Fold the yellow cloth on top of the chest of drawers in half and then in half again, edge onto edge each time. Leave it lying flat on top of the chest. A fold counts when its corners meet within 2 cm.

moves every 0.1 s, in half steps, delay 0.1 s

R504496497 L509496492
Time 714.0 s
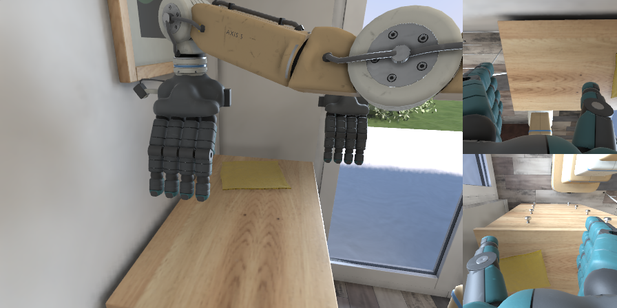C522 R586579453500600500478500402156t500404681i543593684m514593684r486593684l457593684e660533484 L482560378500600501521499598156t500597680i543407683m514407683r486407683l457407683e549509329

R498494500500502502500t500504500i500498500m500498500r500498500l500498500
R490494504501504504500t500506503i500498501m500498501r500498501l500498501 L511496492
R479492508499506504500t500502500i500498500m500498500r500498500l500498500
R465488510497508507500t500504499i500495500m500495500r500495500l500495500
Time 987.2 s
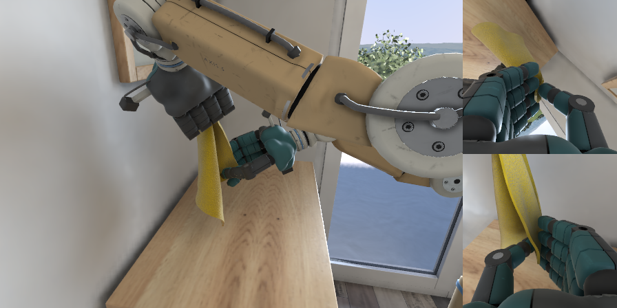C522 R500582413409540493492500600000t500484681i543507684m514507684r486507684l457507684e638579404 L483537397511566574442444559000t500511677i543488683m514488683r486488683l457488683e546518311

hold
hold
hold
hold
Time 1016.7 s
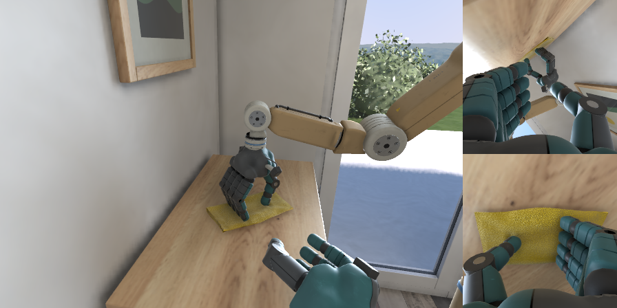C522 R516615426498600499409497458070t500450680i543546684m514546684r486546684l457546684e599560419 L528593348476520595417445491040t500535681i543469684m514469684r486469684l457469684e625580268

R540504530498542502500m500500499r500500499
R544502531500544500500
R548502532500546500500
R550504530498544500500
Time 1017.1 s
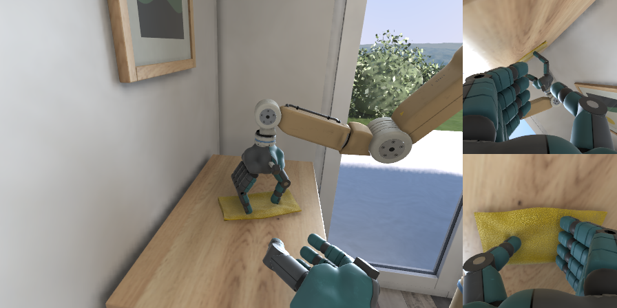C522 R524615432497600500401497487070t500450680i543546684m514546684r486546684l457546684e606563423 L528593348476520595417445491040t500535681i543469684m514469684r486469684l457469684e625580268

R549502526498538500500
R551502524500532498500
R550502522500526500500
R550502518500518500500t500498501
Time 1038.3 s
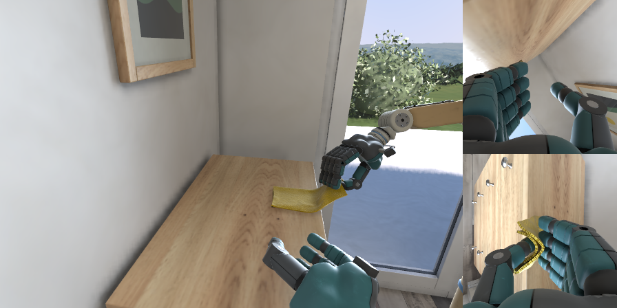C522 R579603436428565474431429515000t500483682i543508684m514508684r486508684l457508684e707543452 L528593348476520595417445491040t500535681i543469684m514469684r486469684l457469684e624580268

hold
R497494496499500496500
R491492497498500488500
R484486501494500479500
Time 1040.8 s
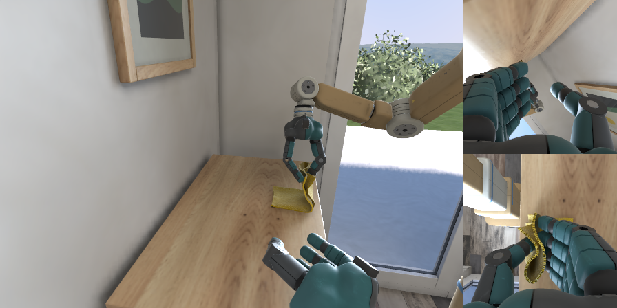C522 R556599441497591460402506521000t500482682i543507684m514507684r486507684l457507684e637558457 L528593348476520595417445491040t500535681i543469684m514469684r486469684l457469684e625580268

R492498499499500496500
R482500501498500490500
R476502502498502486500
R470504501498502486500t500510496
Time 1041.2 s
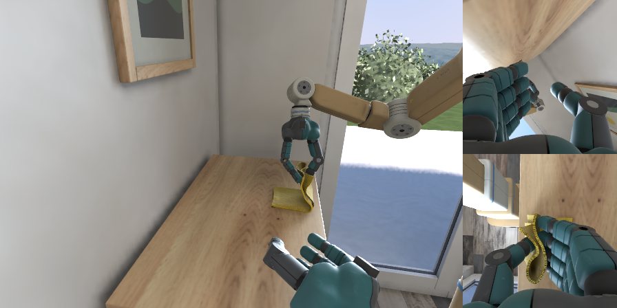C522 R554600441499591459402508521000t500482682i543507684m514507684r486507684l457507684e633558456 L528593348476520595417445491040t500535681i543469684m514469684r486469684l457469684e625580268

R470508501498500486500
R476510500498500486500
R480510499500500490500t500511496
R487506498501500494500t500512496i500496499m500496499r500496499l500496499
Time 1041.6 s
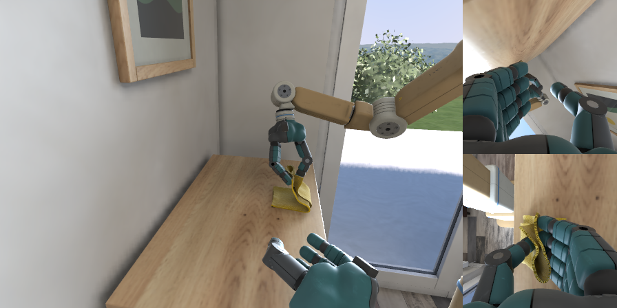C522 R548602442509589456404520521000t500482682i543507684m514507684r486507684l457507684e620556452 L528593348476520595417445491040t500535681i543469684m514469684r486469684l457469684e625580268

R493502497501500496500t500511496i500497499m500497499r500497499l500497499
Rt500510496
R502498498
hold
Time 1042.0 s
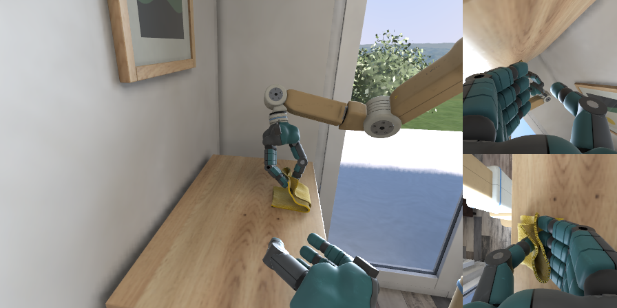C522 R545604442514589456405525520000t500482682i543507684m514507684r486507684l457507684e616555450 L528593348476520595417445491040t500535681i543469684m514469684r486469684l457469684e625580268

hold
R499498496
R497502496
R494506499500500498500
R492508499499500496500
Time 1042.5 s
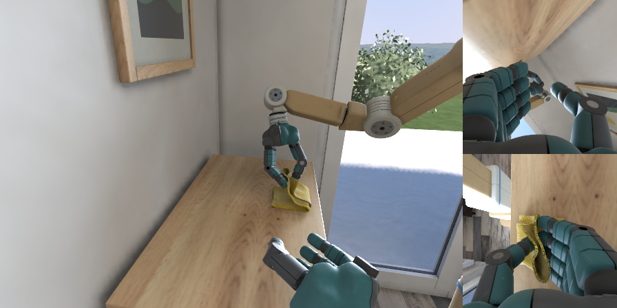C522 R545605442514589456405525520000t500482682i543507684m514507684r486507684l457507684e615555450 L528593348476520595417445491040t500535681i543469684m514469684r486469684l457469684e625580268

R492510499499500496500
R494512499499500496500
R496508499499500496500
R497504496
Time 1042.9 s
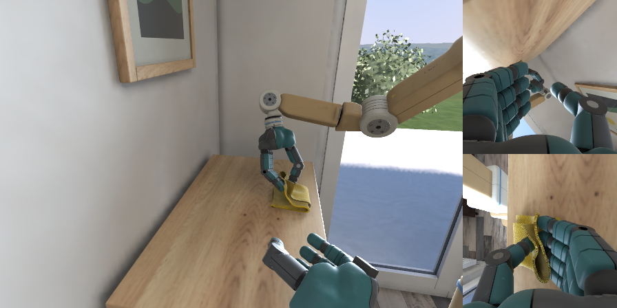C522 R543608442517588455406528520000t500482682i543507684m514507684r486507684l457507684e611553448 L528593348476520595417445491040t500535681i543469684m514469684r486469684l457469684e625580268

hold
R502496498502500500500
hold
hold
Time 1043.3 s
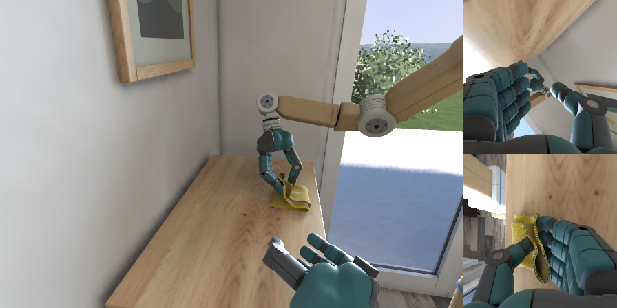C522 R542609442518588455406529520000t500482682i543507684m514507684r486507684l457507684e609553448 L528593348476520595417445491040t500535681i543469684m514469684r486469684l457469684e625580268

hold
R500496498t500508497i500499499m500499499r500499499l500499499
R498496498t500502498i500506500m500505500r500505500l500506500
R496496499t500504498i500503500m500503500r500503500l500503500
R496496499500502502500t500498498i500508500m500508500r500508500l500508500
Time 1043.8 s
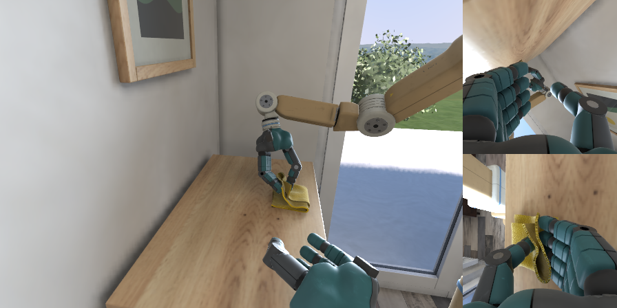C522 R541609442518588455406529520001t500483682i543510684m514510684r486510684l457510684e609553447 L528593348476520595417445491040t500535681i543469684m514469684r486469684l457469684e625580268

R494496499501502504500t500501499i500502500m500504500r500504500l500502500
R494496499501500504500t500495498i500507499m500509499r500509499l500507499
R492494499501500504500t500498500i500502500m500502500r500502500l500502500
R490496500501500506500t500493500i500506500m500506500r500506500l500506500
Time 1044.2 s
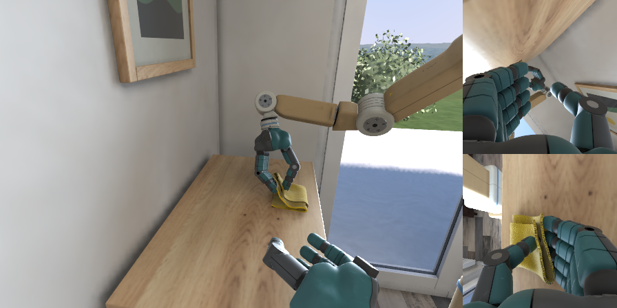C522 R539609443516588455406527520009t500482680i543516683m514516683r486516683l457516683e608552447 L528593348476520595417445491040t500535681i543469684m514469684r486469684l457469684e625580268

R490496500t500491500i500508500m500508500r500508500l500508500
Ri500508500m500508500r500508500l500508500
R499496496500500502500t500494500
R502496498
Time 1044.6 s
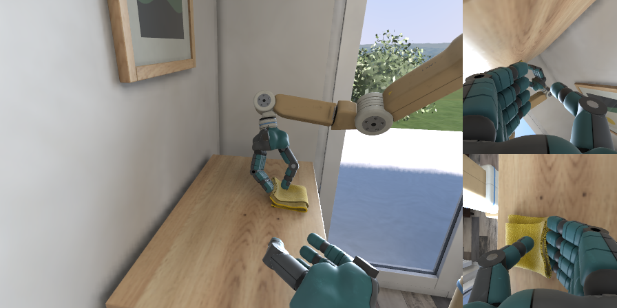C522 R537609443514588455405525520024t500474680i543524684m514524684r486524684l457524684e607551447 L528593348476520595417445491040t500535681i543469684m514469684r486469684l457469684e625580268

hold
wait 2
R507494495
R511494494i500499500m500499500r500499500l500499500
R515496495502500498500t500503499i500498499m500498499r500498499l500498499
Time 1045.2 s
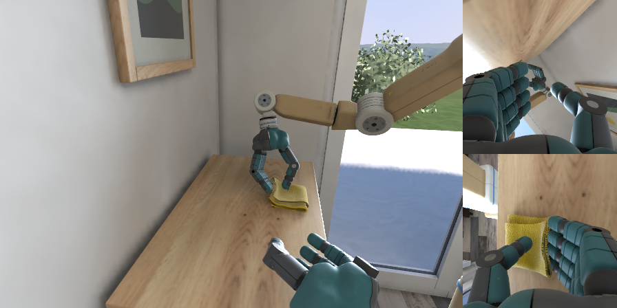C522 R538609443513589455405524520027t500472680i543525684m514525684r486525684l457525684e608552448 L528593348476520595417445491040t500535681i543469684m514469684r486469684l457469684e625580268

R519496495499500496500t500502500i500497500m500497500r500497500l500497500
R519496493499500496500i500499500m500499500r500499500l500499500
R519496495499500496500t500504499i500498500m500498500r500498500l500498500
R517498495t500504500i500496500m500496500r500496500l500496500
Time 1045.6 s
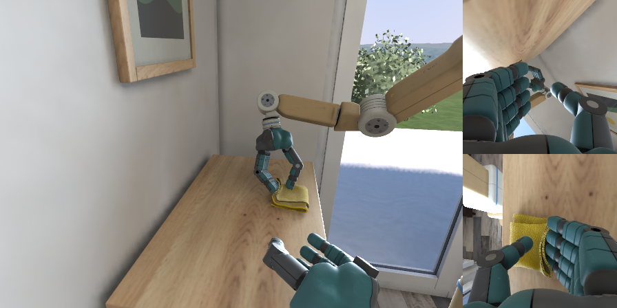C522 R541609443515588456406526520024t500473680i543523683m514523683r486523683l457523683e610553448 L528593348476520595417445491040t500535681i543469684m514469684r486469684l457469684e625580268

R515498495t500502500i500499500m500499500r500499500l500499500
Ri500499500m500499500r500499500l500499500
Rt500501500i500499500m500499500r500499500l500499500
Rt500504498i500498499m500498499r500498499l500498499
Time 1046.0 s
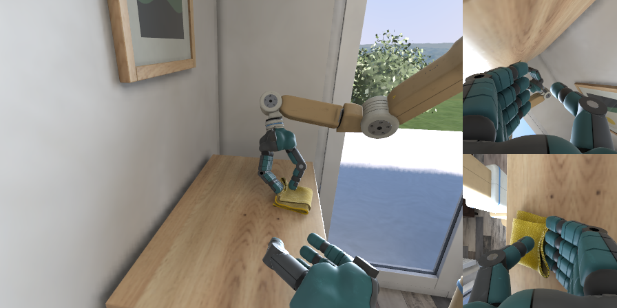C522 R544609442516588455406527520019t500476680i543521683m514521683r486521683l457521683e612554448 L528593348476520595417445491040t500535681i543469684m514469684r486469684l457469684e625580268

Rt500501500i500499500m500499500r500499500l500499500
Rt500501500
R501496496503500508500
R502498498509500519500t500497500i500503500m500503500r500503500l500503500
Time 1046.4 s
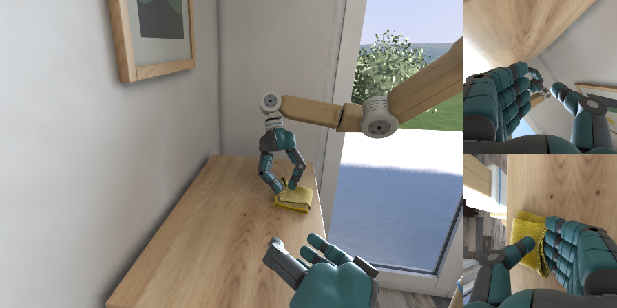C522 R543609442516588455406527520017t500477680i543520683m514520683r486520683l457520683e612554448 L528593348476520595417445491040t500535681i543469684m514469684r486469684l457469684e625580268

R504502499513502528500t500495501i500504500m500504500r500504500l500504500
R504504499516506532500t500496501i500503500m500503500r500503500l500503500
R506506499518508535500t500495500i500504500m500504500r500504500l500504500
R504506497518510535500t500496500
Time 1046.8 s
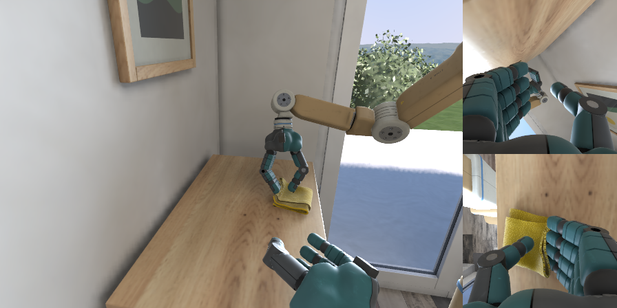C522 R543610442499593464403508524023t500474680i543523683m514523683r486523683l457523683e624560449 L528593348476520595417445491040t500535681i543469684m514469684r486469684l457469684e625580268

R504506497513510530500t500495500i500504500m500504500r500504500l500504500
R502506498510510525500t500497500i500502500m500502500r500502500l500502500
R502506500509510517500t500496500i500503500m500503500r500503500l500503500
R502504500508510509500
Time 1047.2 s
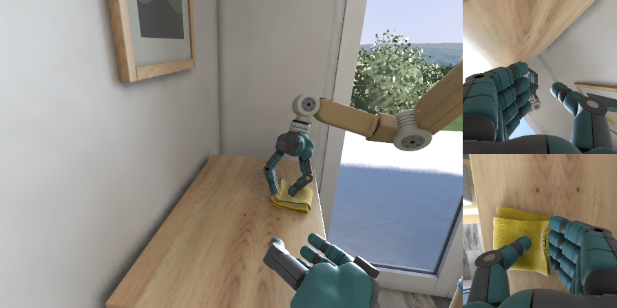C522 R543612443475594476406483530031t500470680i543527683m514527683r486527683l457527683e639565448 L528593348476520595417445491040t500535681i543469684m514469684r486469684l457469684e625580268

hold
Rt500498500
hold
hold
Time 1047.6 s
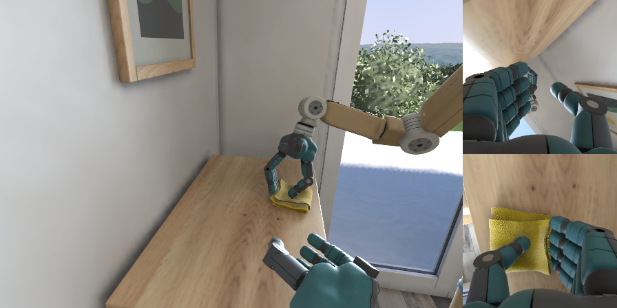C522 R543612443470593480408478533035t500468680i543529684m514529684r486529684l457529684e642567446 L528593348476520595417445491040t500535681i543469684m514469684r486469684l457469684e625580268

R500498500t500496500i500503500m500503500r500503500l500503500
R498500500t500495501
R496500501500500498500t500492501i500505500m500505500r500505500l500505500
R496498501i500503500m500503500r500503500l500503500
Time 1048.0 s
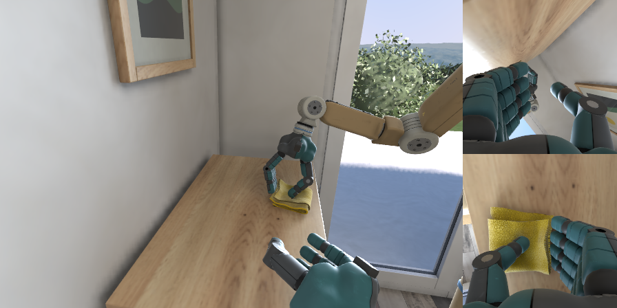C522 R542612443471593480408478533039t500466680i543531684m514531684r486531684l457531684e642567446 L528593348476520595417445491040t500535681i543469684m514469684r486469684l457469684e625580268

R494498501500500498500t500489500i500505500m500505500r500505500l500505500
R496498501500500498500t500492500i500502500m500502500r500502500l500502500
R496498501500500498500t500488500i500506500m500506500r500506500l500506500
R498498500500500498500t500491500i500503500m500503500r500503500l500503500
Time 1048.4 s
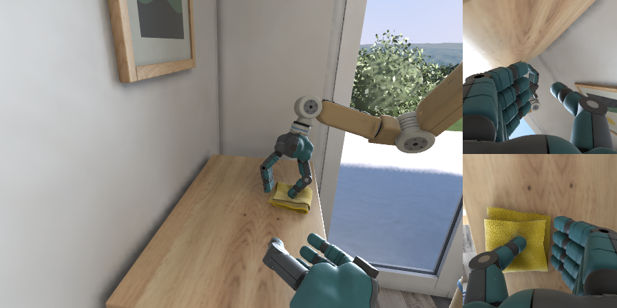C522 R541612444472594479408480534051t500459680i543536684m514536684r486536684l457536684e639566447 L528593348476520595417445491040t500535681i543469684m514469684r486469684l457469684e625580268

R496498501500500498500t500487500i500507500m500507500r500507500l500507500
R496500501500500498500t500491500i500503500m500503500r500503500l500503500
R498500500t500488500i500507500m500507500r500507500l500507500
R498498498500500498500i500505500m500505500r500505500l500505500
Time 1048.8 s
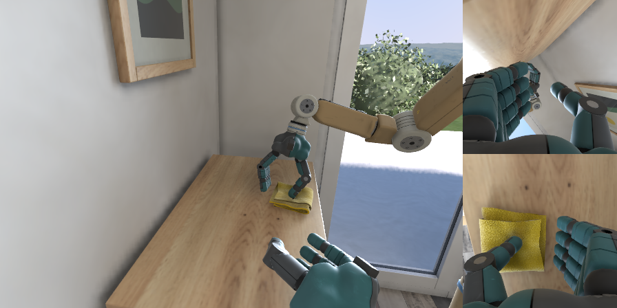C522 R539612445474594479408482534064t500451680i543541684m514541684r486541684l457541684e637565447 L528593348476520595417445491040t500535681i543469684m514469684r486469684l457469684e625580268

hold
hold
R504500497t500497500
Rt500499500
Rt500498500i500502500m500502500r500502500l500502500
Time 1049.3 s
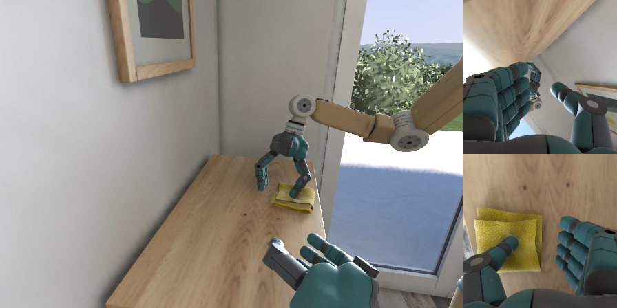C522 R538612445475594478408483534075t500445680i543546684m514546684r486546684l457546684e635565447 L528593348476520595417445491040t500535681i543469684m514469684r486469684l457469684e625580268

R504494497t500499500
R506488497
R506476497t500500501
R504462497t500501501
R500444500502500498500t500502501
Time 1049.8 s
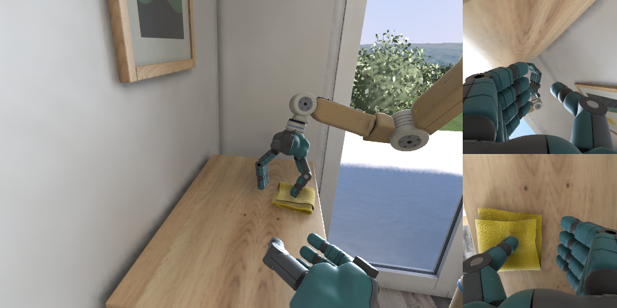C522 R539610445475594478408483534077t500445680i543547684m514547684r486547684l457547684e636565448 L528593348476520595417445491040t500535681i543469684m514469684r486469684l457469684e625580268

R502434502503500495500t500503500
R502426502503500493500t500503500
R504424501503500493500
R505430503503500493500
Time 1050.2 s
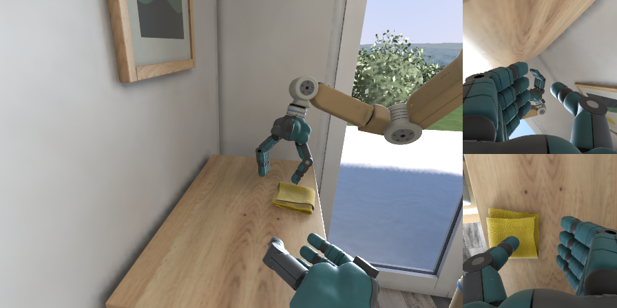C522 R539597445477595480407485534075t500447681i543548684m514548684r486548684l457548684e632560453 L528593348476520595417445491040t500535681i543469684m514469684r486469684l457469684e625580268

R505438503503500493500
R504454501
R502470500
hold
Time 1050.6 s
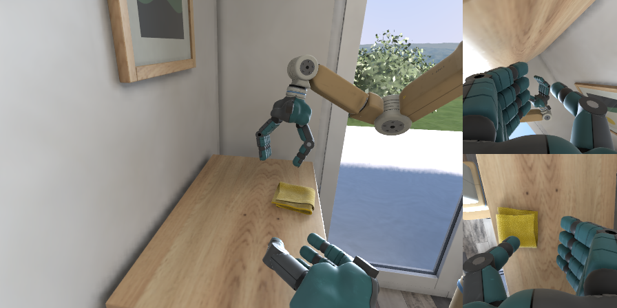C522 R540585447481596482407488534074t500448681i543548684m514548684r486548684l457548684e627555457 L528593348476520595417445491040t500535681i543469684m514469684r486469684l457469684e625580268

hold
R504496497
hold
Lt500502500i500498500m500498500r500498500l500498500
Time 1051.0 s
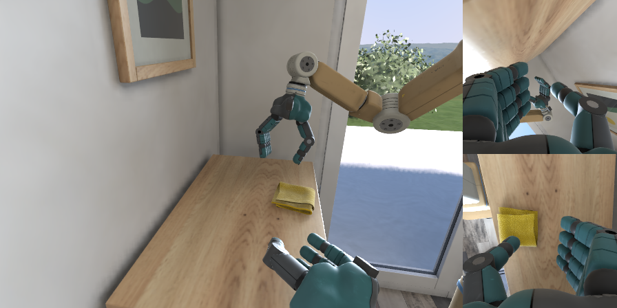C522 R539583447481596482407488534074t500448681i543548684m514548684r486548684l457548684e627554458 L528593348476520595417445491040t500535681i543469684m514469684r486469684l457469684e625580268

Lt500507500i500492500m500492500r500492500l500492500
Lt500513500i500487500m500487500r500487500l500487500
Lt500517500i500484500m500484500r500484500l500484500
Lt500519500i500482500m500482500r500482500l500482500
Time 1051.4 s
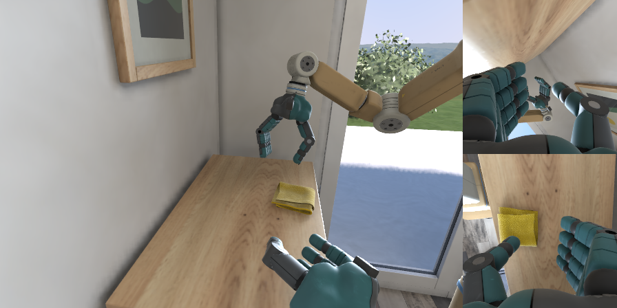C522 R540583447481596482407488534074t500448681i543548684m514548684r486548684l457548684e627554458 L528593348476520595417445491052t500539681i543462684m514462684r486462684l457462684e625580268

Lt500520500i500482500m500482500r500482500l500482500
hold
Lt500510499
hold
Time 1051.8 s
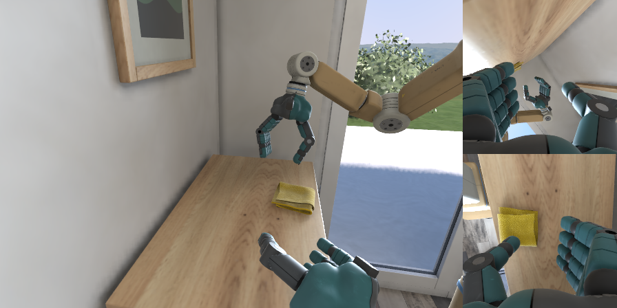C522 R540583447481596482407488534074t500448681i543548684m514548684r486548684l457548684e627554458 L528593348476520595417445491091t500559681i543442684m514442684r486442684l457442684e625580268

hold
hold
Lt500501500
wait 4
L501498494
hold
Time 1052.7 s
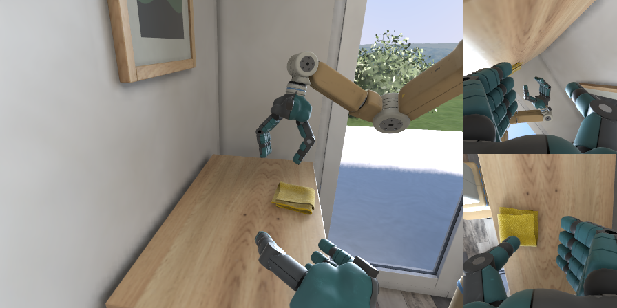C522 R540583447481596482407488534074t500448681i543548684m514548684r486548684l457548684e627554458 L528593348476520595417445491099t500564680i543440684m514440684r486440684l457440684e625580268

hold
hold
hold
hold
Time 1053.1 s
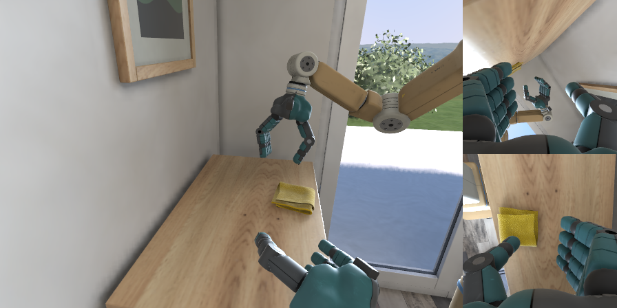C522 R540583447481596482407488534074t500448681i543548684m514548684r486548684l457548684e627554458 L528593348476520595417445491099t500564680i543440684m514440684r486440684l457440684e625580267

hold
hold
hold
hold
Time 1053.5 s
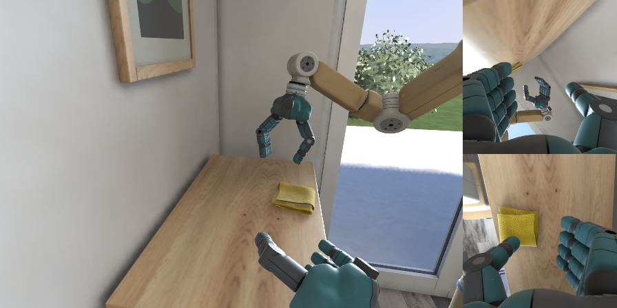C522 R540583447481596482407488534074t500448681i543548684m514548684r486548684l457548684e627554458 L528593348476520595417445491099t500564680i543440684m514440684r486440684l457440684e625580267

done
